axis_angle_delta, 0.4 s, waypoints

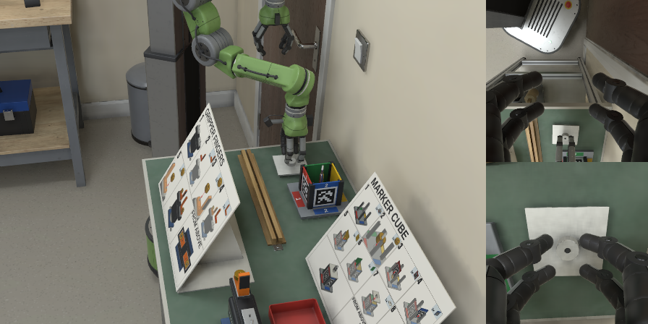R 372 -306 846, 0 0 -100, -45 89 0, 25, tips 19 -21 147, 18 21 147, -18 21 147, -18 -21 146. L 227 -36 1041, 0 0 -100, 88 47 0, 49, tips 18 33 146, 18 -33 146, -18 -33 146, -18 33 146. Base. Camera 697 -1882 2025, -23 76 -60, 95 30 2

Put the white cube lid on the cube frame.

right position: 0.1 0.0 -2.1; rotation: 0.07 -0.59 -0.81 0.6; gripper: 2.5; thumb: 0.0 0.0 0.0; index: 0.0 0.0 0.0; middle: 0.0 0.0 0.0; ring: 0.0 0.0 0.0
left gripper: 4.9; thumb: 0.0 0.0 0.0; index: 0.0 0.0 0.0; middle: 0.0 0.0 0.0; ring: 0.0 0.0 0.0
